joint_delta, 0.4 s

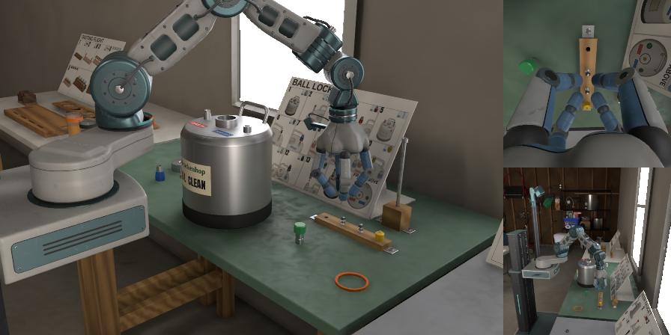R joints -26 60 42 89 0 47 10, 589 -187 100, 4 -3 -100, 71 -70 5, 26, tips 0 -23 157, 23 0 157, 0 22 157, -22 0 157. Torso joints 595. Base. Camera -308 -886 554, 63 70 -34, 75 -67 1

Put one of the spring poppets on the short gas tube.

R538460552451496531501501i499500500m500501500r500500500 B500500500
